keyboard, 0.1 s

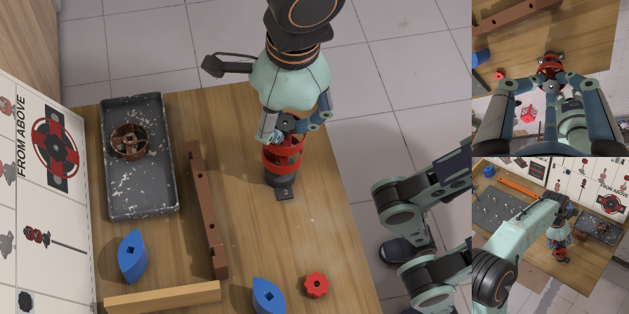R 57 685 456, 0 100 0, 56 0 83, 21, tips 0 -18 145, 17 9 146, -16 10 145. Base. Camera 1684, -1 86 51, 100 1 0

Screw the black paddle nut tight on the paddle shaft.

> e3 z6
